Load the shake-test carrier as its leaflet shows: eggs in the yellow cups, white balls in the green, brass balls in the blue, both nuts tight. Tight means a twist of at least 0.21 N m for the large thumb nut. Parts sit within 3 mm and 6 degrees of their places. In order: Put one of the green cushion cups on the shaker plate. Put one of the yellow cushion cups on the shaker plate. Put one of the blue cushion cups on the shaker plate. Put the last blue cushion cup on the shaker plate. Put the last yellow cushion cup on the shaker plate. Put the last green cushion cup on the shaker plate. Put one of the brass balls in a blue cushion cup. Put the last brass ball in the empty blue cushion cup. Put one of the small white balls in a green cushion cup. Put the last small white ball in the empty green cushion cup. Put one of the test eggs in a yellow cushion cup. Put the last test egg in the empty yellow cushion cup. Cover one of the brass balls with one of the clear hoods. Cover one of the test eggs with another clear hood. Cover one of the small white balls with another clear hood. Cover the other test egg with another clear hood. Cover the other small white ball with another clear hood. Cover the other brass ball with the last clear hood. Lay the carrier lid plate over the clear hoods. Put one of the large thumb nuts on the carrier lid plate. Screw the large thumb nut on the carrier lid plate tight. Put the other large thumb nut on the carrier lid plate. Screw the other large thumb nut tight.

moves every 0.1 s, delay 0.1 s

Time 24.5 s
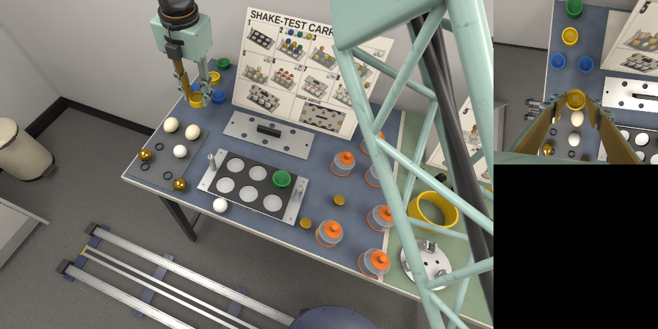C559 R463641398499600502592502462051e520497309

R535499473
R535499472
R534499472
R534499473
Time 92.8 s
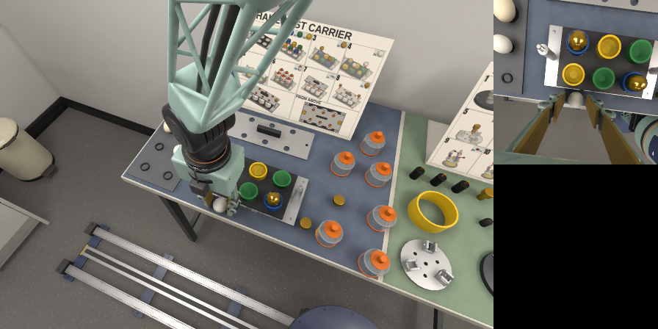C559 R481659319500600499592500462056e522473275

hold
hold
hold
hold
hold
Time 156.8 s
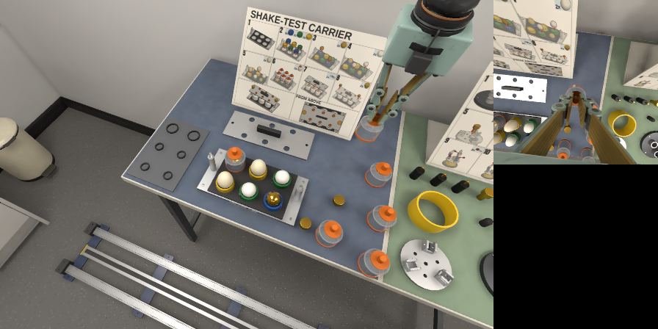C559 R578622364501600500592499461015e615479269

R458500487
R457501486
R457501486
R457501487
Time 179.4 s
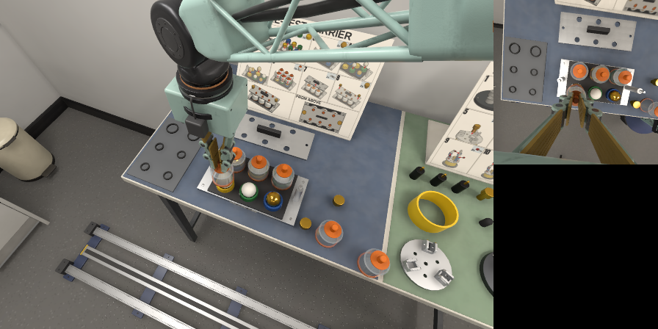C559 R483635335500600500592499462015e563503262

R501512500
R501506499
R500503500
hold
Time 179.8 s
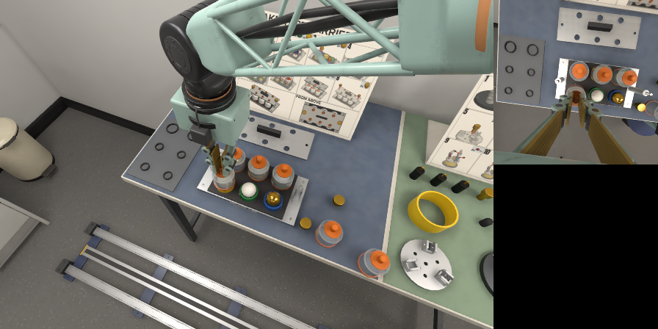C559 R483637335500600500592500462015e562504263

R500500500
hold
hold
hold
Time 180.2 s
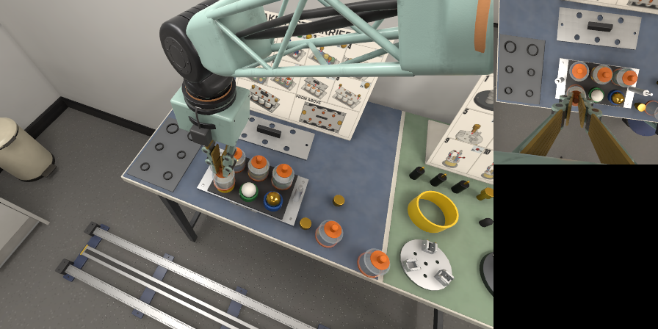C559 R483637335500600500592500462015e563504263

hold
R501501500
R501502500
R500503500
R500502500
hold
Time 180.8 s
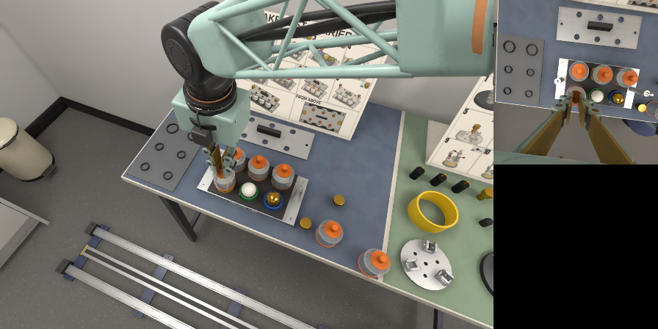C559 R483639335500600500592500462015e562504263

hold
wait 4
R500501500
R500502500
R500503500
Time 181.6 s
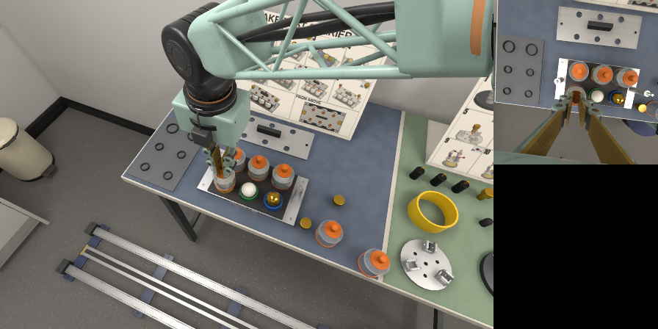C559 R483639335500600500592500462015e562504263

R500503500
R500503500
R500503500
R500503500
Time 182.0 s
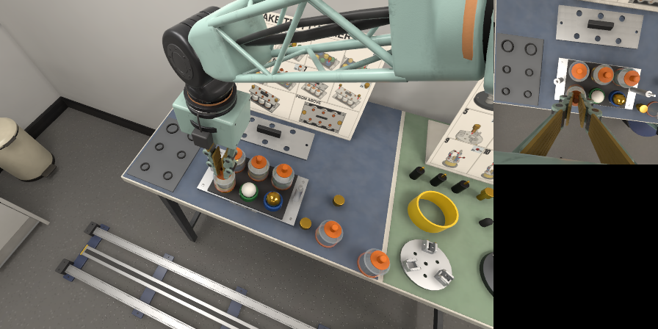C559 R483640335500600500592500462015e562505263

R501504500
R501504500
R500504500
R499503500
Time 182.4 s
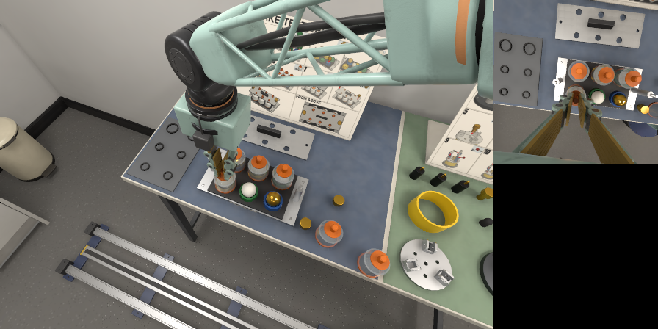C559 R484642335500600500592500462015e562505264

R500502500
R500501500
hold
hold
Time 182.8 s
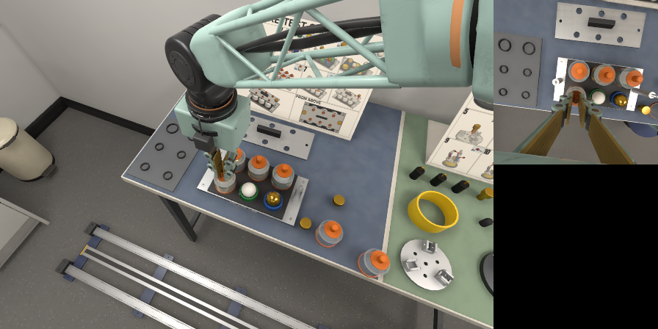C559 R484643335500600500592499462015e561506264

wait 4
R499501501
hold
hold
R500500500
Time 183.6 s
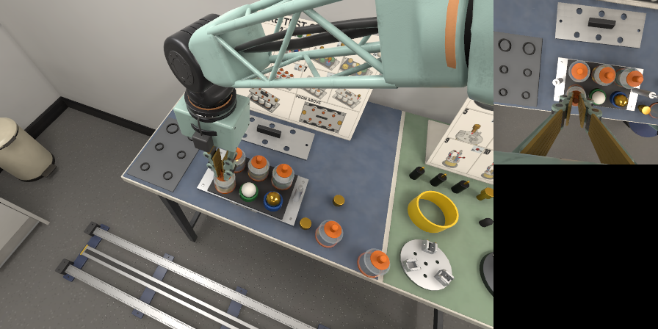C559 R483643335500600500592499462015e561506264

hold
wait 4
R500500500500500500515
hold
hold
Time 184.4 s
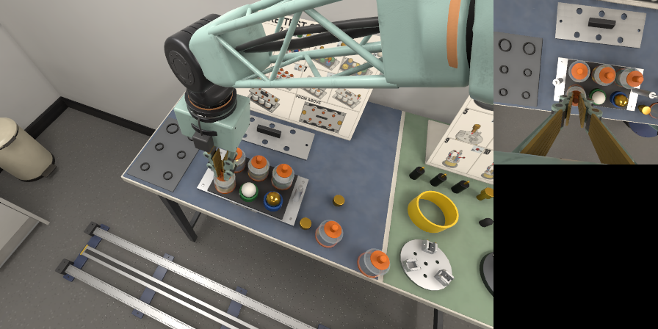C559 R483643335500600500592499462030e561506264

hold
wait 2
R500495500
R500489500
R502482499
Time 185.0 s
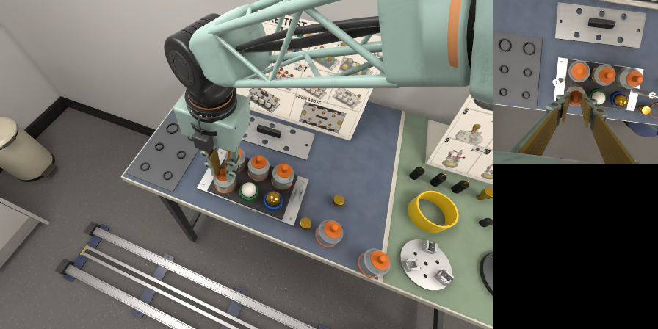C559 R483641335500600500592500462030e562505264

R505479497
R515482492
R526487487
R537494482
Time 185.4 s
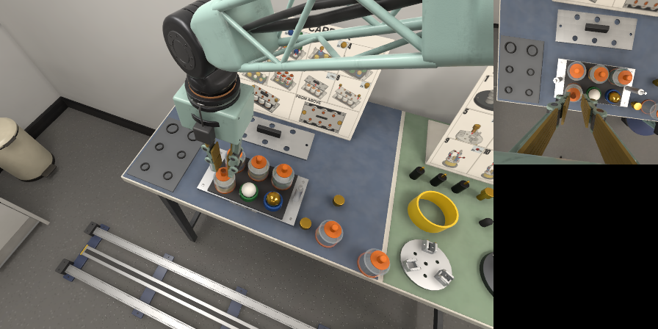C559 R490633332500600500592500462030e568497260

R543498478
R546500477
R546500477
R545500477
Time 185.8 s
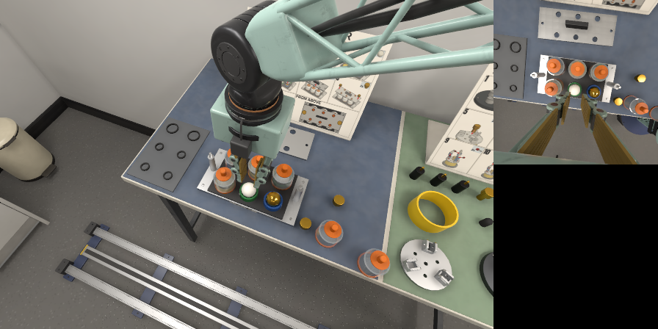C559 R506633324499600501592501462030e580484252

R544500477
R544500477
R545500477
R545500477
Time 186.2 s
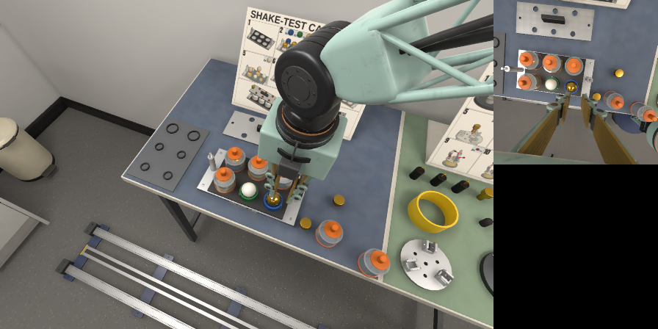C559 R527633312499600501592502462030e592474245

R545501478
R544502479
R541503480
R531510484
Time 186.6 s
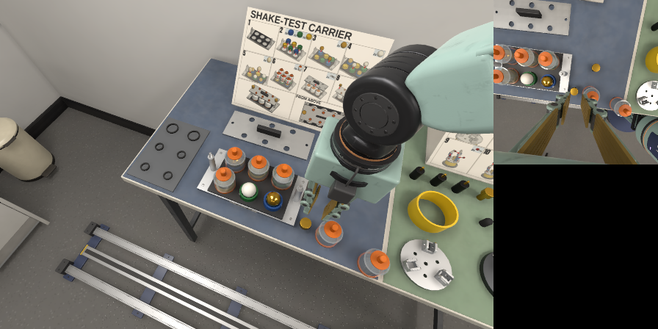C559 R546634303498600501592502462030e602467239

R521519489
R510524496
R503523499
R500518500
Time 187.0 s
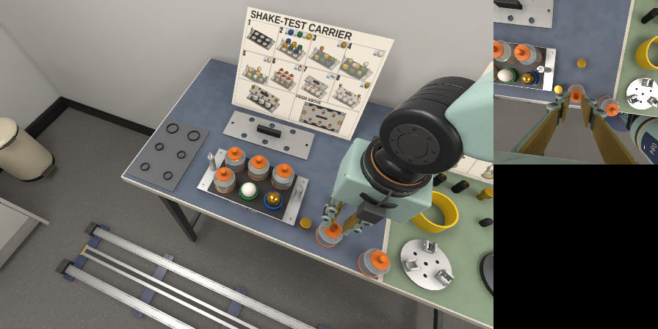C559 R551643300500600500592500462030e601468242

R500513500
R500506500
hold
hold
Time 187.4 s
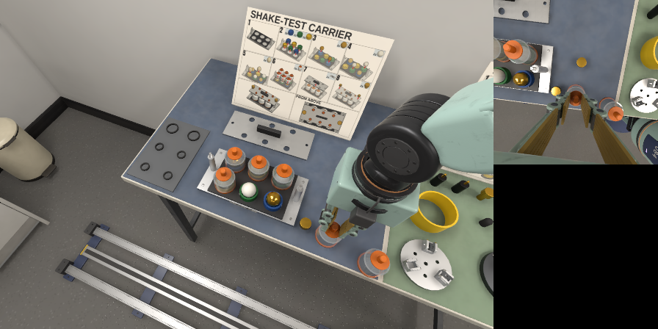C559 R551646300500600499592499462030e599470244

R500500500500500500479
hold
hold
hold
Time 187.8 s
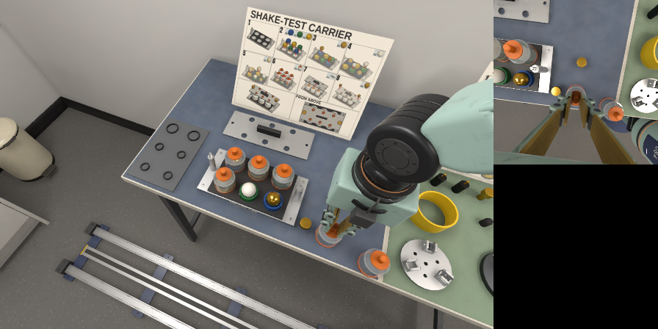C559 R551646300500600499592499462015e599470244

hold
hold
R500500500500500500494
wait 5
R500495500
R500489500
R500481499
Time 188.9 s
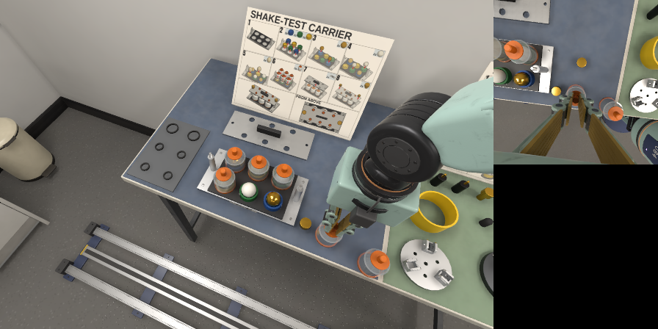C559 R551644300500600500592500462015e600469242

R500476500
R500469500
R500463501
R497459501
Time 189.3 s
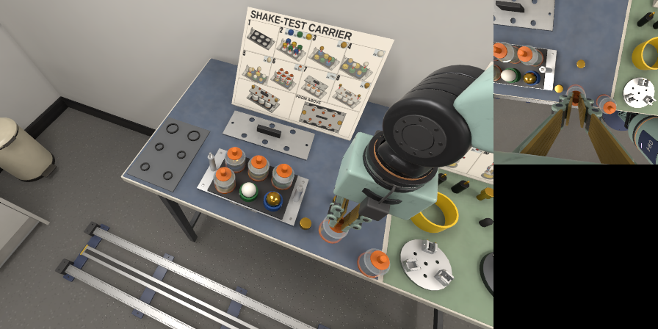C559 R551631300500600500592500462015e606464235

R491460504
R478472511
R467486518
R461497522
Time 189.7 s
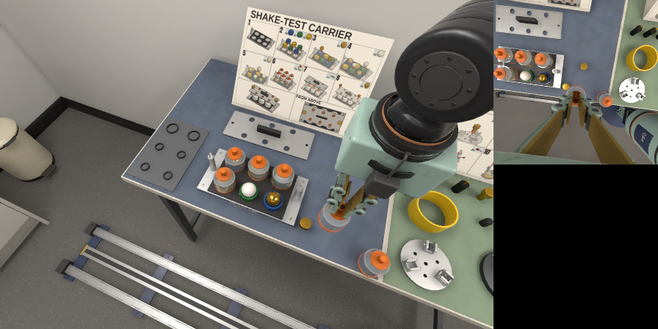C559 R543619304501600499592499462015e606464234

R460500522
R459502523
R459503523
R460502522
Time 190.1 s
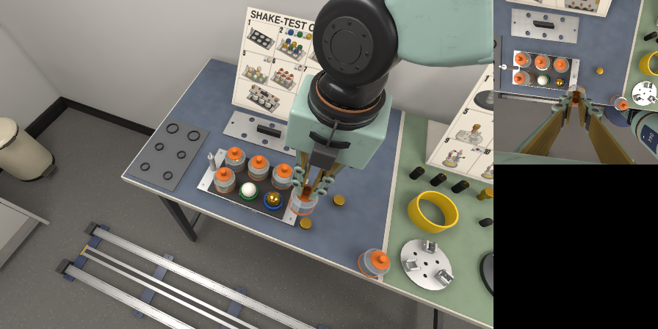C559 R524619315502600498592497462015e594472242

R460502522
R460502522
R461503522
R463509520
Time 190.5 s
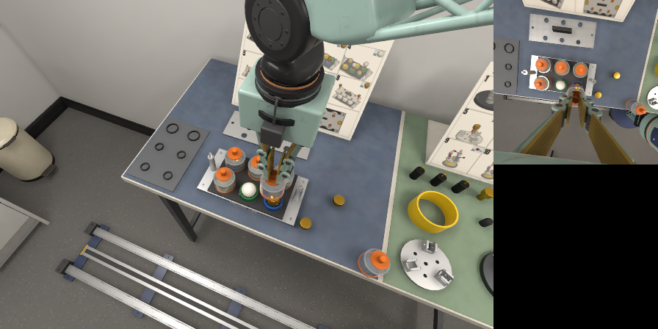C559 R508619324502600498592498462015e583481250

R467516518
R478526512
R491530505
R498529501
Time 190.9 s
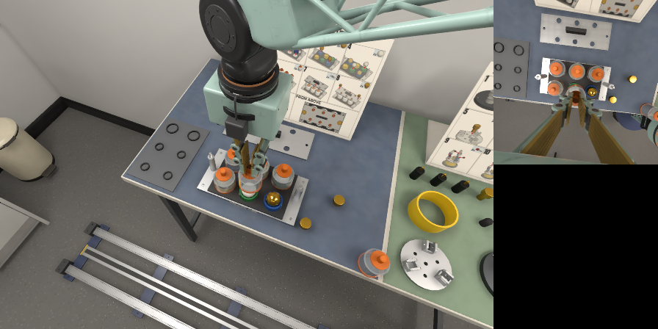C559 R500628328502600498592498462015e574490256

R500525499
R500519499
R500513499
R500506500
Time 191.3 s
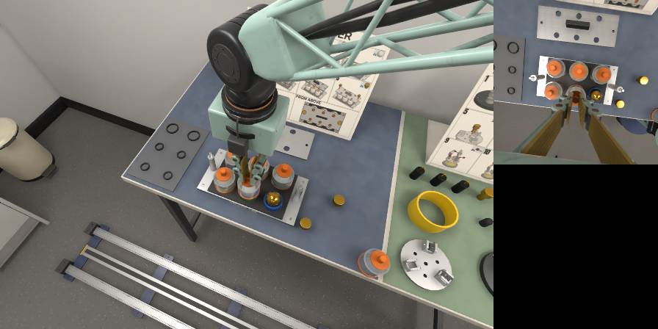C559 R500637328500600499592499462015e573492258

hold
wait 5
R501500500
hold
hold
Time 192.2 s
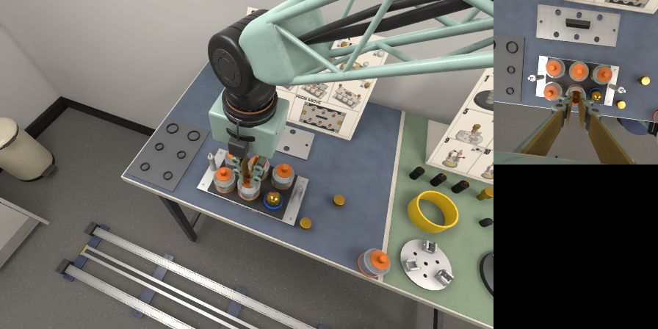C559 R500637328500600499592500462015e573492258

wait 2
R500501501
R500502501
R500503501
R500502500
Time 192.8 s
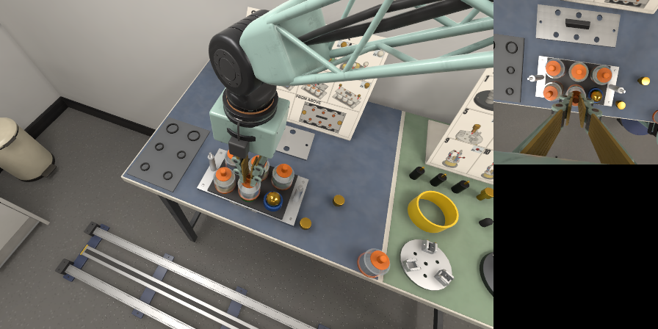C559 R500638329500600499592499462015e573493258

R500503500
R500504500
R500505500
R500505500
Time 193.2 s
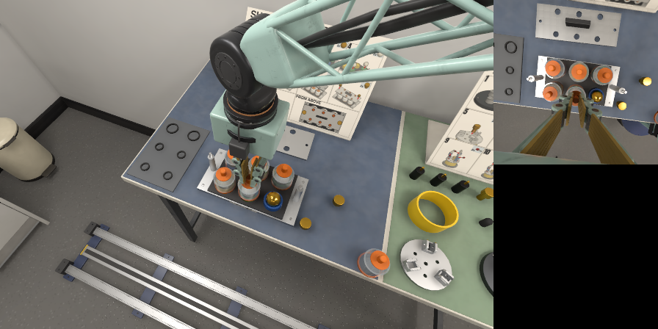C559 R500640329500600499592500462015e572493259

R500505500
R500504500
R500503500
R500502500
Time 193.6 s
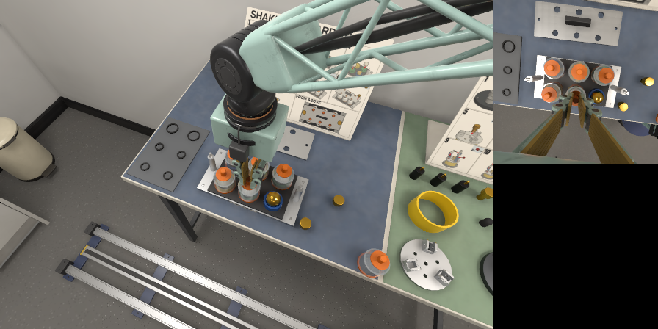C559 R500641329500600499592499462015e572494259

R500502500
hold
hold
hold
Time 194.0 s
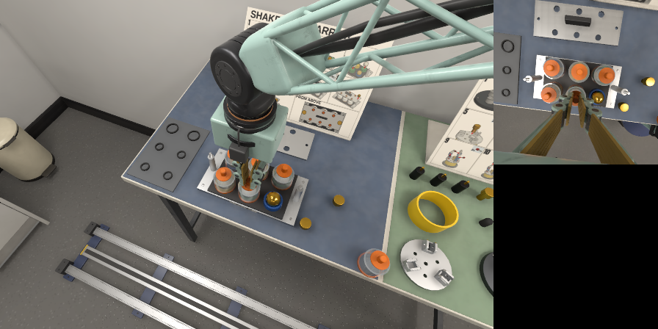C559 R500642329500600499592499462015e572494259

hold
R500501500500500500515
hold
hold
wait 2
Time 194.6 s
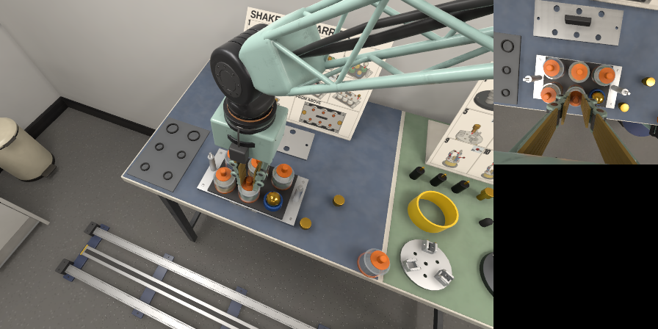C559 R500642329500600499592499462030e572494260

hold
R500494500
R500488500
R502482499
R506480497
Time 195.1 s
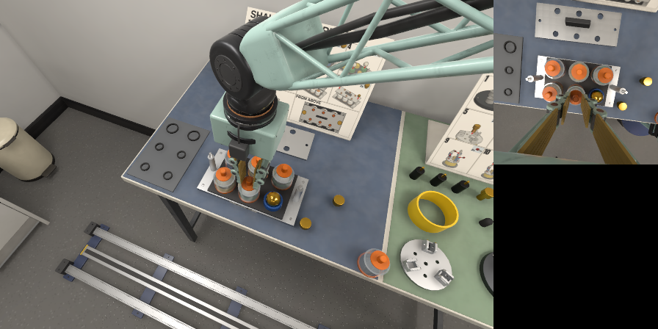C559 R501638328500600500592500462030e573492258

R516483490
R526488482
R534495475
R539498472
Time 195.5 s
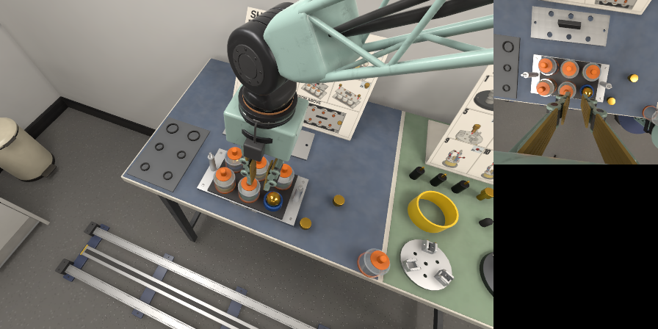C559 R511633321500600500592500462030e581483252

R542499471
R542499471
R542499471
R542499471
